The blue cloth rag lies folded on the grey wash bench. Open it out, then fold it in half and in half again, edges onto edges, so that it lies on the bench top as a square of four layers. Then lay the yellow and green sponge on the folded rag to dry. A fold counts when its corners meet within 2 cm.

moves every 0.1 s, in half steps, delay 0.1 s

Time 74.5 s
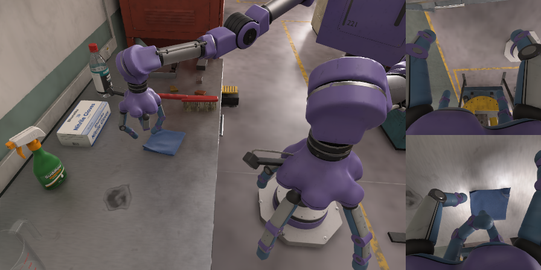C541 R449653428497600498590504543045t500467679i640500660m500532679r526500613 L550610319507600495442508581196t500610679i610500679m500390679r390500679

R515528557504500496500
R515530555504500494500
R510538541
R505542524
R499540516
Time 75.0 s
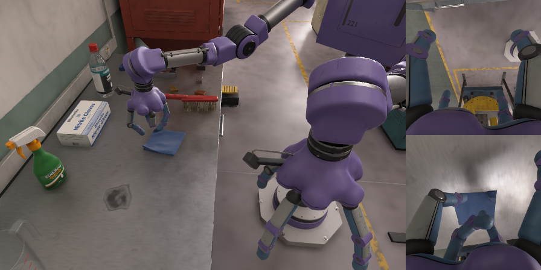C541 R453659440499600500590500543045t500467679i640500660m500532679r526500613 L550610319507600495442508581196t500610679i610500679m500390679r390500679

R493532516
R487516521
R485500523
R483494525
R485500525
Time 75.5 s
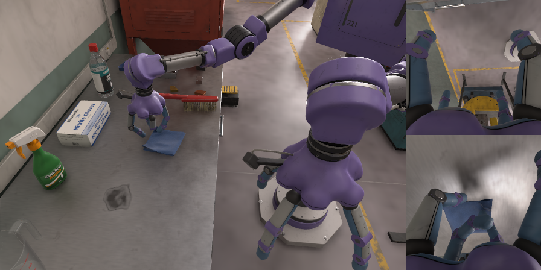C541 R451665445500600500590500543045t500467679i640500660m500532679r526500613 L550610319507600495442508581196t500610679i610500679m500390679r390500679

R487508523
R489514519
R491516515
R493514512
R496508508
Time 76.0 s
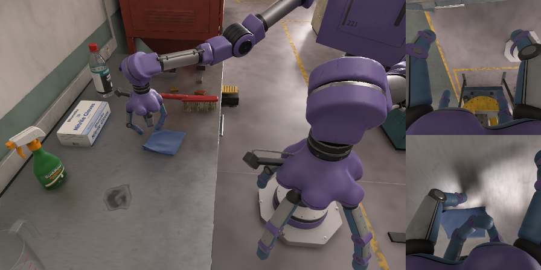C541 R448667450500600500590500543045t500467679i640500660m500532679r526500613 L550610319507600495442508581196t500610679i610500679m500390679r390500679

hold
hold
R500490498
R502476496
R504464494
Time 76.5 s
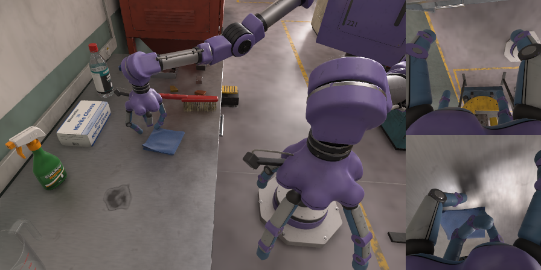C541 R447667451500600500590500543045t500467679i640500660m500532679r526500613 L550610319507600495442508581196t500610679i610500679m500390679r390500679

R506460492
R507456486
R511454483
R509460485
R507472490
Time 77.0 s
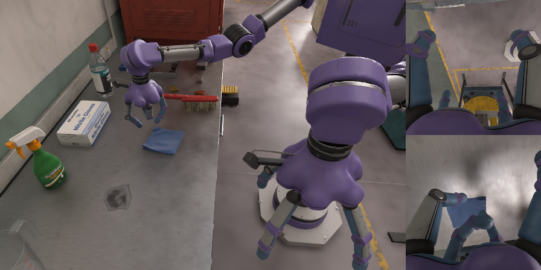C541 R449655448499600500590501543045t500467679i640500660m500532679r526500613 L550610319507600495442508581196t500610679i610500679m500390679r390500679

R504486494
hold
hold
hold
Rt500495501i498500502m500505500r496500513
Rt500495500i485500510r494500515
